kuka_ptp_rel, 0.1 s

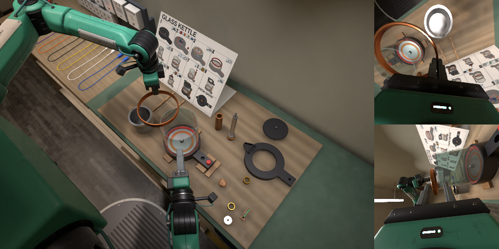R joints -17 40 -29 132 -153 4 -94, 412 -96 191, 71 71 0, 0 0 -100, 34. L joints 88 38 -95 109 -94 84 32, 537 136 225, 0 0 -100, 64 77 0, 3. Torso joints 727. Base. Camera 217 -350 916, 35 37 -86, 65 -75 -6

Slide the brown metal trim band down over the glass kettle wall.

L: PTP_REL {A1 -0.12, A2 -2.51, A3 0.26, A4 -1.42, A5 0.05, A6 0.23, A7 1.08}
L: GRIP(0.0)
